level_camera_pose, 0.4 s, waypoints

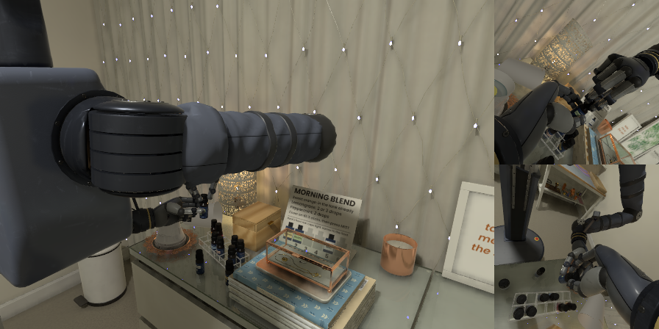R -125 332 809, 0 100 0, -98 0 -19, 13, tips 15 31 124, 24 57 125, 6 60 126, -10 40 60, -21 40 55. L -132 373 811, 99 2 -16, -16 1 -99, 18, tips 17 -30 124, 23 -64 125, 7 -63 125, -10 -43 56, -22 -42 50. Base. Camera 545, 0 28 96, 100 1 0
R469583452500600500402500481013t500500500i500500500m500500500r500500500l500500500 L467593453599502484484501401018t500500500i500500500m500500500r500500500l500500500 B500500500

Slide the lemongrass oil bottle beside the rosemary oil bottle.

R469583452500600500402500481000t501513496i498493498m500492497r500501497l500501498 L467593453599503484484500401025t500504500i500496500m501496500l501501500 B500500501
